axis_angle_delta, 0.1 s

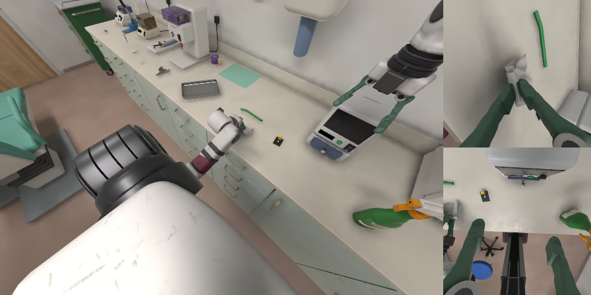R 556 0 302, 0 0 -100, -21 -98 0, 100. L 479 304 47, 68 1 -73, 73 2 68, 3. Camera 99 50 580, 38 39 -84, 71 -70 0

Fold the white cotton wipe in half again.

right position: 0.0 0.0 0.0
left position: -1.9 0.0 -1.5; rotation: -0.32 0.95 0.01 1.2; gripper: 0.6
